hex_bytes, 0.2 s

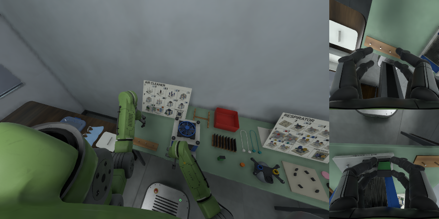R 64 802 240, -5 98 19, -98 -9 20, 29, tips 18 -22 147, 18 22 147, -18 23 147, -18 -24 147. L -188 677 406, 0 100 0, 100 0 8, 51, tips 18 33 147, 18 -33 147, -18 -33 147, -18 33 146. Base. Head 17 52. Camera 887, 0 79 62, 100 0 0

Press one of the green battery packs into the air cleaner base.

7FF80381283A8547EDC4D8008008008008008008007EF7FE800811801800800800800800800995800800800800800800800800800800800800800800800800800
